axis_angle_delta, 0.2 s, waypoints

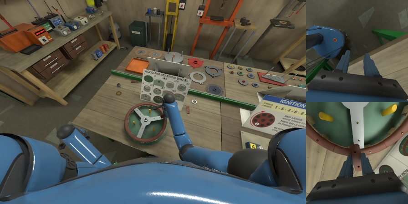R 466 -109 102, 0 -1 -100, 96 27 0, 25. L 273 441 102, 0 0 -100, 88 48 0, 40. Base. Camera 101 -1 848, 55 -1 -83, -2 -100 0

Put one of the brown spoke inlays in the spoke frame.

right position: -0.1 4.5 0.0; rotation: 0.12 -0.01 -0.99 4.3; gripper: 0.1
left position: 0.0 0.0 0.0
base: 0.0 -0.1 0.1
